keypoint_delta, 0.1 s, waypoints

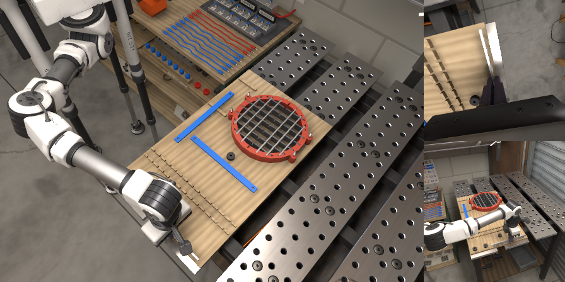R -93 823 229, 0 100 0, -69 0 -73, 4. Base. Camera 859, 1 85 52, 100 -1 0

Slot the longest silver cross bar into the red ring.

R501477500497500497503500503
